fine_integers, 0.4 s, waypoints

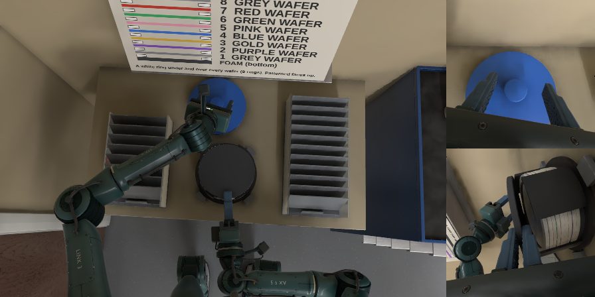R 363 22 936, 98 10 -19, -18 -3 -98, 8. L 625 66 919, 65 -18 -74, -26 -97 1, 66. Base. Camera 309 29 1957, 17 1 -98, 6 -100 0
36287,2217,93629,-14075,12579,-10546,769,62539,6603,91852,28145,-3653,10833,6630,0,0,0

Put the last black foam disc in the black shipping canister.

36438,2224,93629,-14072,12579,-10547,3269,62532,6598,91852,28144,-3652,10829,6630,24,0,-1
